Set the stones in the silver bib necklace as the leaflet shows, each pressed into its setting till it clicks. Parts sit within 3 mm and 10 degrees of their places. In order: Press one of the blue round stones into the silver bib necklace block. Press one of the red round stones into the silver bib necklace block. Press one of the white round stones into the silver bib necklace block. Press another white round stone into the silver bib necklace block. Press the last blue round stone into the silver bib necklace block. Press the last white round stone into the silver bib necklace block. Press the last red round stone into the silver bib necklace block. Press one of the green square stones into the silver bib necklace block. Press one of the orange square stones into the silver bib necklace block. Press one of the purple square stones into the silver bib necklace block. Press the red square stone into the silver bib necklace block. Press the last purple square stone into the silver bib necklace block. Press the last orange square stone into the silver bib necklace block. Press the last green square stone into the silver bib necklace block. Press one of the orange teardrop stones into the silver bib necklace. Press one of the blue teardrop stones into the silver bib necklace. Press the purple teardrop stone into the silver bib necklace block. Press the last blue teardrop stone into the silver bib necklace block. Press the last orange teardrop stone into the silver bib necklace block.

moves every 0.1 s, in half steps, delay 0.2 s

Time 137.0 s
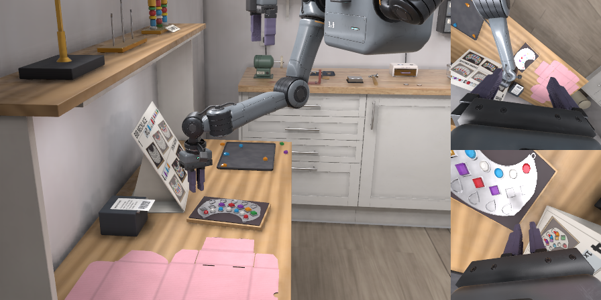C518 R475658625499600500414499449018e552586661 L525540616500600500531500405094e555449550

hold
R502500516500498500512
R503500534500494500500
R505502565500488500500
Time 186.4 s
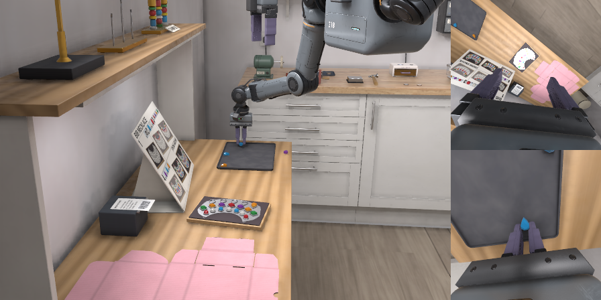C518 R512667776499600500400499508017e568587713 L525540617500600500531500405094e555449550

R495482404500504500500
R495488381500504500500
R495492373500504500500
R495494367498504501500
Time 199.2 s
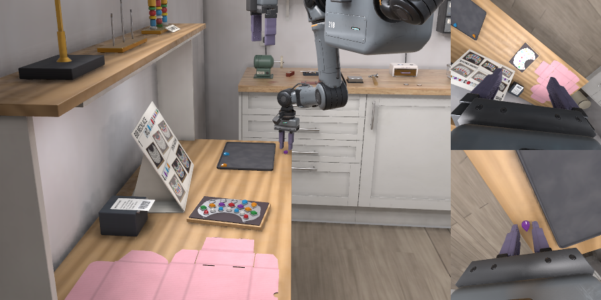C518 R559667755499600500409499540028e588591677 L525540617500600500531500405094e555449550

R499514498
R499514498
R500510500
hold
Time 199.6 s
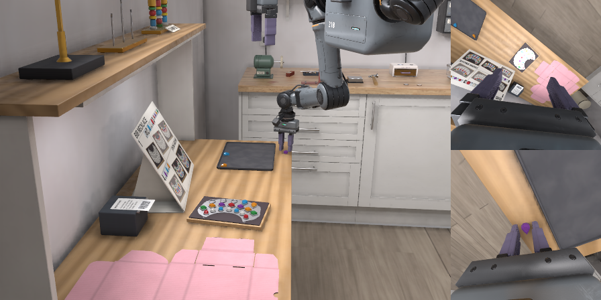C518 R559669754499600500409499541028e589591677 L525540617500600500531500405094e555449550

R498502501
R498500501500500500472
R500500500
hold
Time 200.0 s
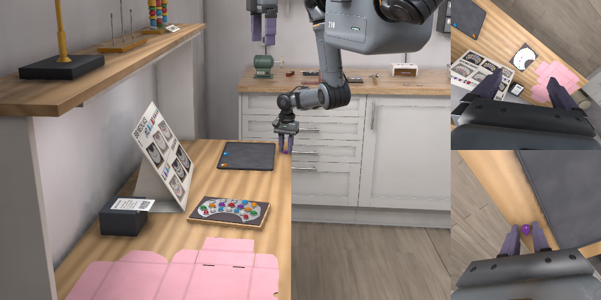C518 R559670754499600500409499541028e590591678 L525540617500600500531500405094e555449550

hold
hold
hold
hold
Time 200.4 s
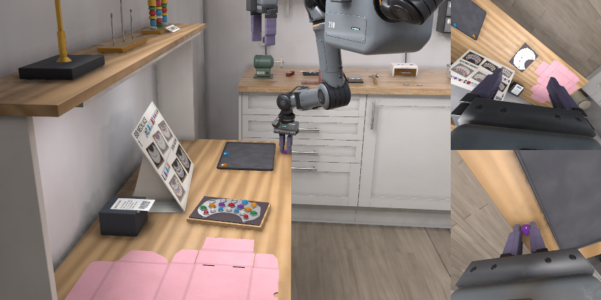C518 R558670754499600500409499541017e590591678 L525540617500600500531500405094e555449550

hold
R500488500
R498476499500498500500
R484470496500492500500
R468470490500482500500
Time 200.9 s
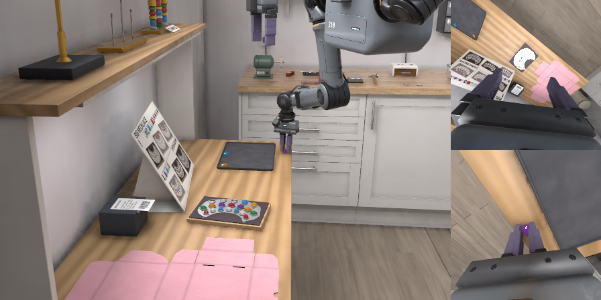C518 R559668754499600500409499541017e590591677 L525540617500600500531500405094e555449550

R437472480500464500500
R407474469500450500500
R386476462500440500500
R377478459500434500500
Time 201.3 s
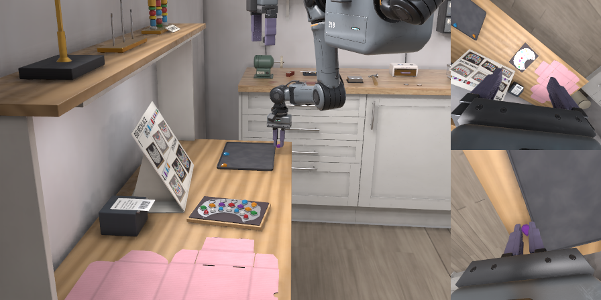C518 R551663752499600500404499527017e586592676 L525540617500600500531500405094e555449550

R377486452500432500500
R378494448500430500500
R379498444499430502500e460500550
R379498437499432502500
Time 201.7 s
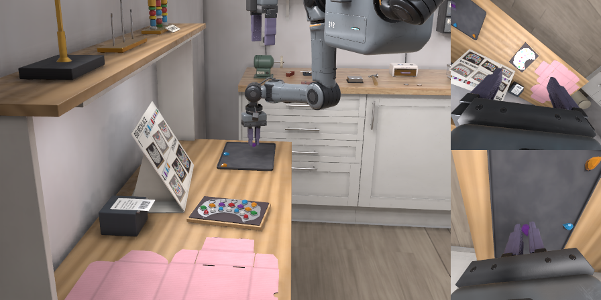C518 R521658742500600501404500472017e582592681 L525540617500600500531500405094e555449550

R385500427498432501500
R395502417498430501500
R409500402501430502500
R425500392501432502500
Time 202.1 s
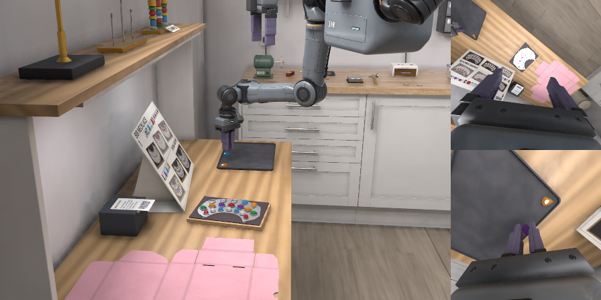C518 R496658727500600500432500427017e572592692 L525540617500600500531500405094e555449550

R443500381498432501500
R460498374498432501500
R483498368500432500500
R505500366500432500500e488500485
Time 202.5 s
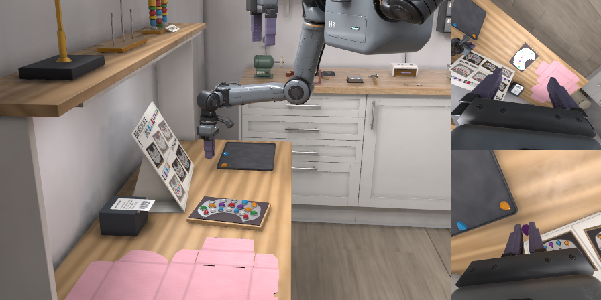C518 R480658703499600500479500402017e562590695 L525540617500600500531500405094e555449550

R520500368498430501500
R530500374498430501500
R545500374498432499500
R555498373499432498500
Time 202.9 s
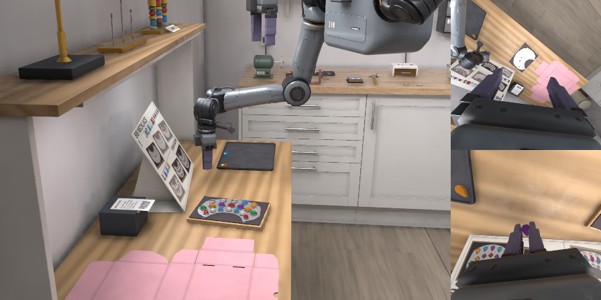C518 R481658674499600500532500405017e559590692 L525540617500600500531500405094e555449550

R558496379500432500500
R556498385500432500500e506502476
R553500397500438500500e498500478
R547502406500446500500
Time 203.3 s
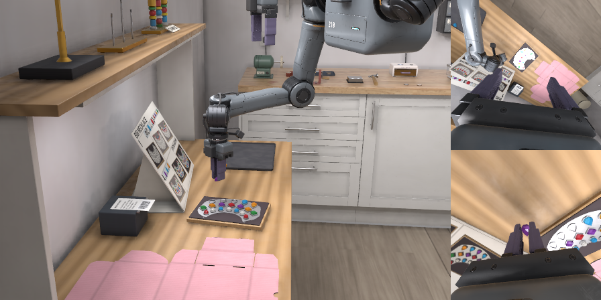C518 R491657649499600500571500429017e561591687 L525540617500600500531500405094e555449550

R536506428499458498500
R529510445498470499500
R521512463498480501500
R513512480500486500500
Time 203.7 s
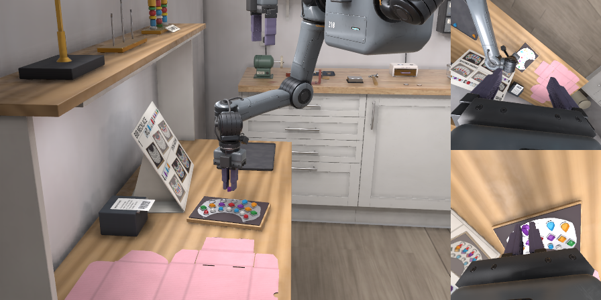C518 R502658627500600500594500467017e558591683 L525540617500600500531500405094e555449550

R508510490
R503508495500498500500
R500506500
R499504502
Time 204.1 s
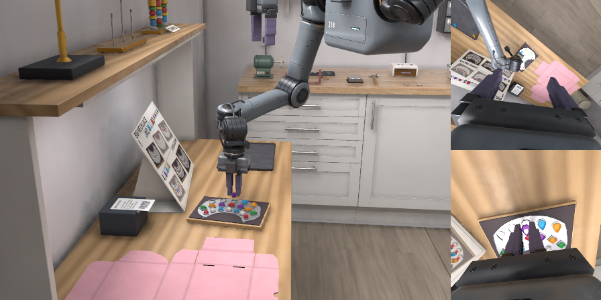C518 R504660623500600500597500475017e556590684 L525540617500600500531500405094e555449550

R500504500
hold
hold
hold
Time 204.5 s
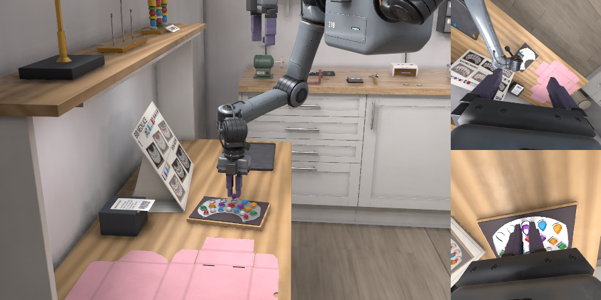C518 R505662623500600500597500475017e555590685 L525540617500600500531500405094e555449550

R500502500
R500506500
R500510500
R501512502
R501512502
R502510499
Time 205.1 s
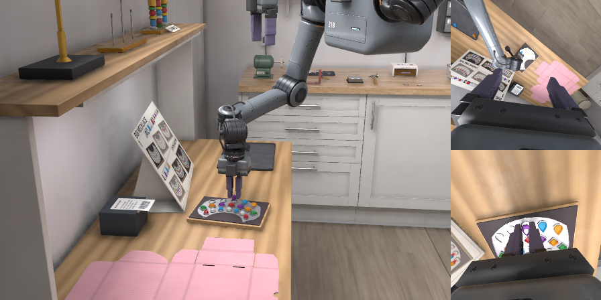C518 R504663623500600500597500475017e554590686 L525540617500600500531500405094e555449550

R499508498
R500506500
R500504500
R500504500
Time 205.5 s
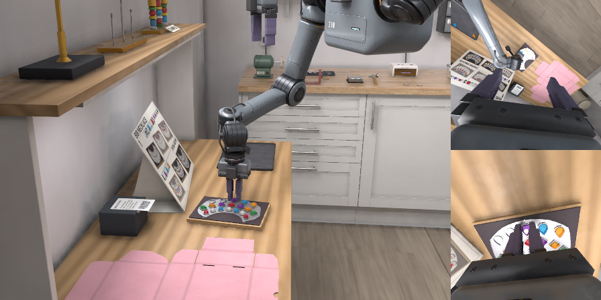C518 R505665623500600500597500475017e553589687 L525540617500600500531500405094e555449550

hold
hold
R500502500
R500498500
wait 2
R500500500
R500502500500498500515
R500502500500500500504
R500502500500500500500
hold
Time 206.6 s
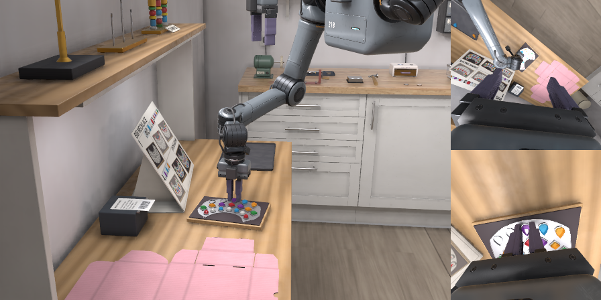C518 R505665623500600500597500475017e553589687 L525540617500600500531500405094e555449550

hold
hold
hold
hold
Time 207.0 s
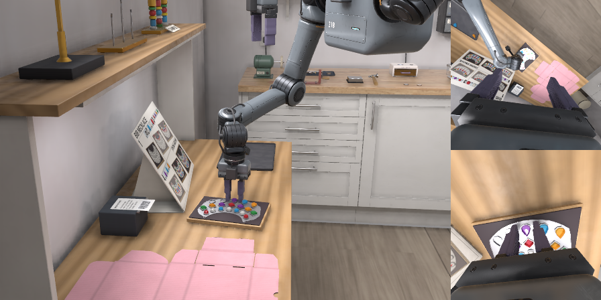C518 R505666623500600500597500476024e552589687 L525540617500600500531500405094e555449550

R500488500
R501476502
R500470515500506500500
R499470535500516500507
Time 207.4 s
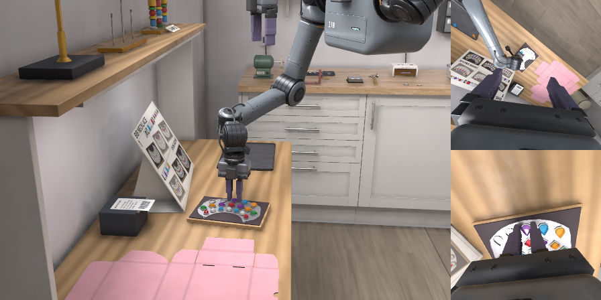C518 R504665623500600500597500476021e553589687 L525540617500600500531500405094e555449550

R495480568500528500500
R495490597500540500500e569510519
R493498620500548500500
R494500630500552500500
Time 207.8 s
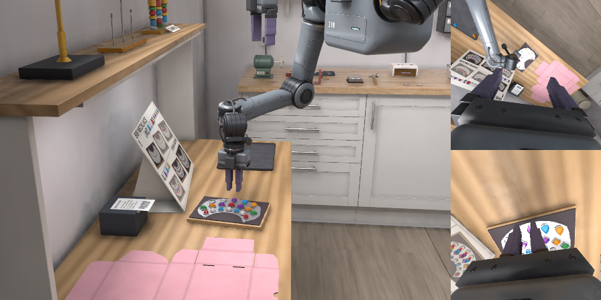C518 R504659631500600499593500464021e561591686 L525540616500600500531500405094e555449550

R488498632500554500500
R488498632502552499500e549500497
R487498630502550499500e537500490
R489498629500548500500e518500489
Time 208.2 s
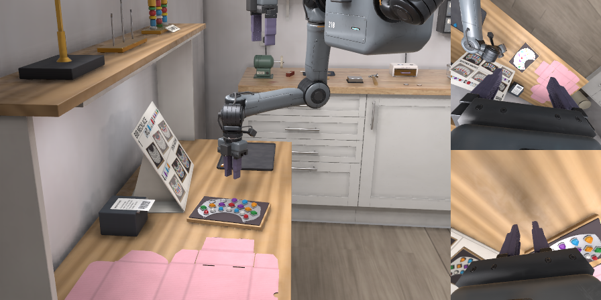C518 R503658659499600499573499432028e576592690 L525540617500600500531500405094e555449550

R488498632500548500500e501500496
R488500634502546499500e488500503
R488500632502542499500
R485498630500540500500
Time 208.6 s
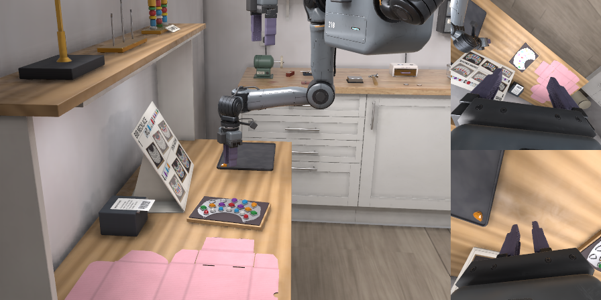C518 R501658688499600499542499409028e580592687 L525540617500600500531500405094e555449550

R487500630500540500500
R488504632502538501500
R490510623502534501500
R489516606502528499500
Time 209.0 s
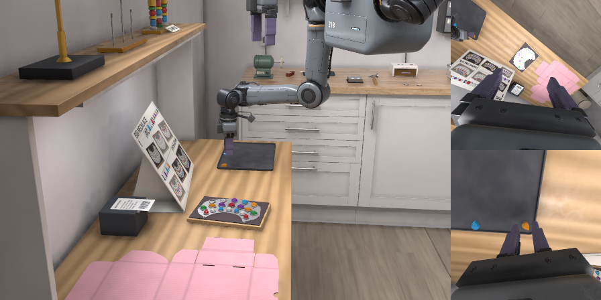C518 R499658717500600498512498401028e574592690 L525540617500600500531500405094e555449550

R489518582500522500500
R491518560500516500500
R496516538500512500500
R498512523502508501500
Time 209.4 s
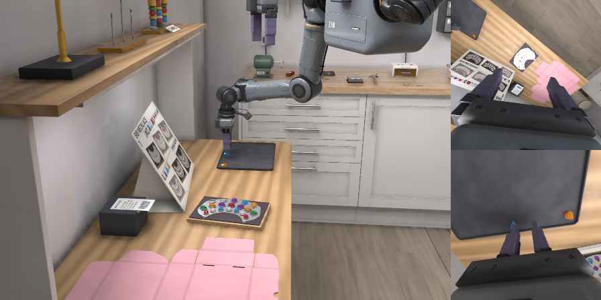C518 R497661741500600499490499401028e569590703 L525540617500600500531500405094e555449550

R499510511
R499508504500500500500
R501506502
R500504500
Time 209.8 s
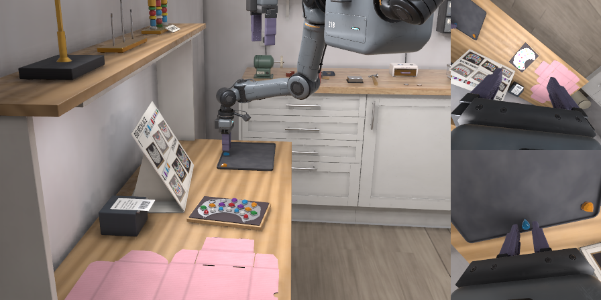C518 R497664747499600500483500401028e568588709 L525540617500600500531500405094e555449550

hold
R500500500
hold
hold
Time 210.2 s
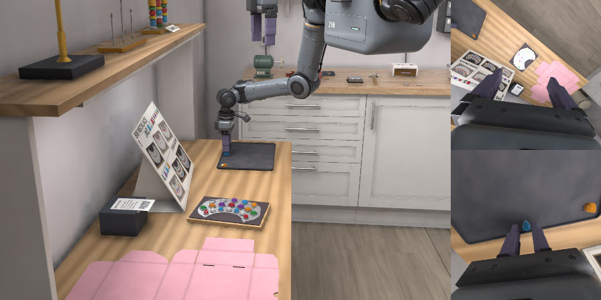C518 R497665747499600499483499401028e568588709 L525540617500600500531500405094e555449550

R502506499500502500500
R502512499
R502516499500502500500
R500514500
R498510501
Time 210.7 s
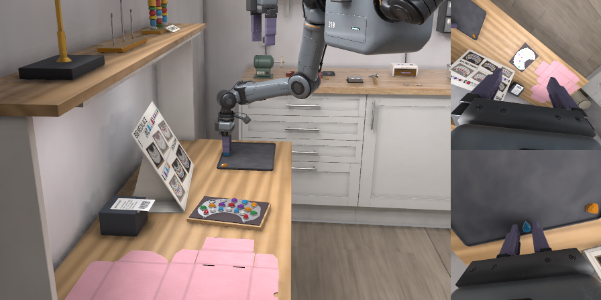C518 R497667747499600499482499402028e569588710 L525540617500600500531500405094e555449550

R498506501
hold
hold
R500500500500500500472
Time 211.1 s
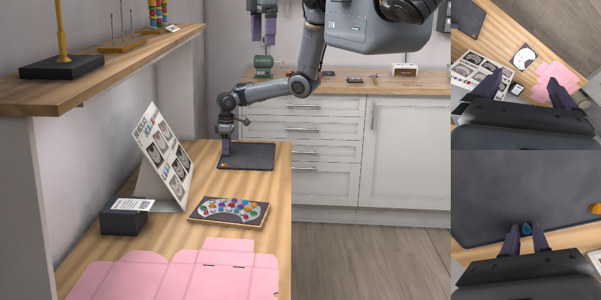C518 R497669747499600499482499402028e569588711 L525540617500600500531500405094e555449550

hold
hold
hold
hold
hold
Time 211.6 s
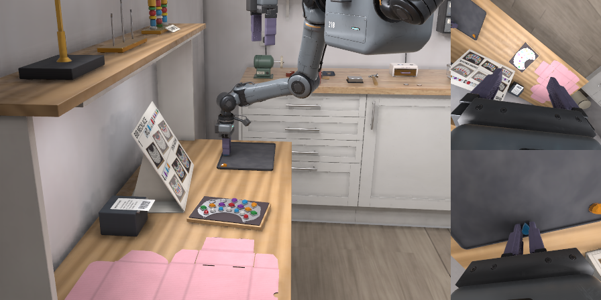C518 R497669747499600499482499402017e569588711 L525540617500600500531500405094e555449550

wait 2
R500488500
R501476498
R500470484500506500500
R498470463500514500500
R501472434500526500500
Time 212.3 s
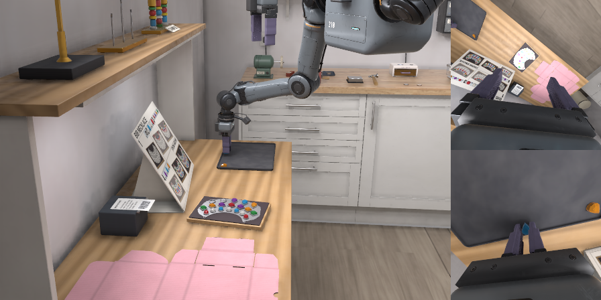C518 R497667747499600499482499402017e569588709 L525540617500600500531500405094e555449550

R502476406499536498500
R502482384499544498500
R501486373500548500500
R502492369500550500500
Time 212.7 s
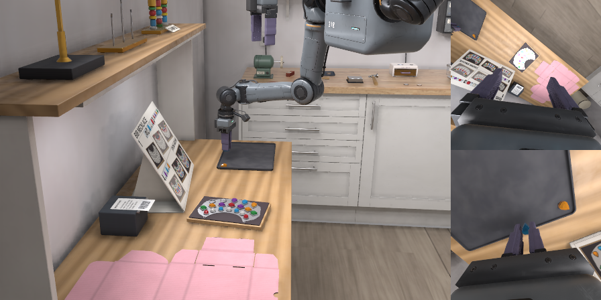C518 R497660733499600500464499407017e571591695 L525540617500600500531500405094e555449550

R499500368500550500500
R497500366500550500500
R499498366498550501500
R499498368498550501500
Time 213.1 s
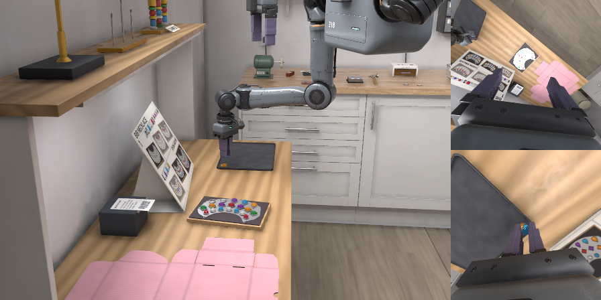C518 R497658708499600500436500424017e581592684 L525540617500600500531500405094e555449550

R499500368498550501500
R499502368498550501500
R501502367500550500500
R503500365500550500500
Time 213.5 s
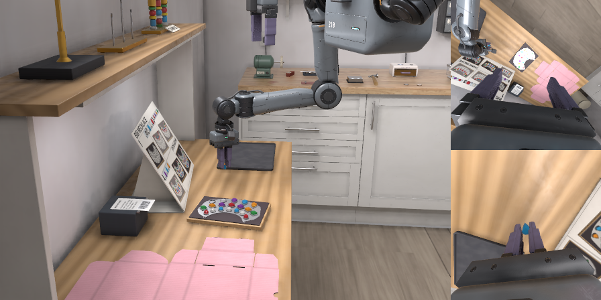C518 R496658675499600500409500458017e585592685 L525540617500600500531500405094e555449550

R501500365498550501500
R500502376498544501500
R498502393500538500500
R498504418500530500500
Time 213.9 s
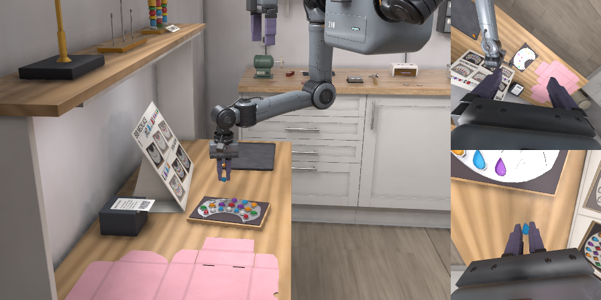C518 R496658645500600500400500495017e577592684 L525540617500600500531500405094e555449550

R500506438498524501500
R502508460498516501500
R502510477500508500500e490498494
R501510487500504500500
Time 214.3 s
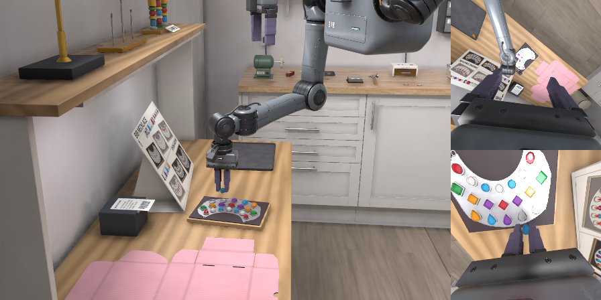C518 R495659627500600501402500518017e569592677 L525540617500600500531500405094e555449550

R501508496
R501506498
hold
hold
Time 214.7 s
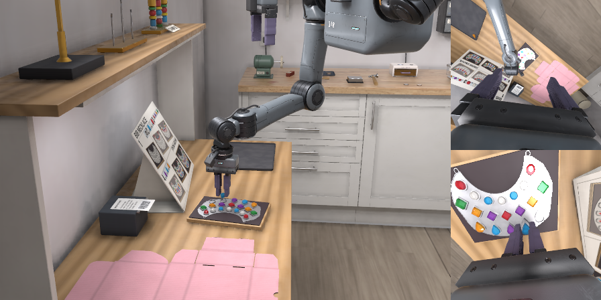C518 R495661622500600500403500524017e567592675 L525540617500600500531500405094e555449550

R500500500
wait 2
R501504502
R501508502
R500510500
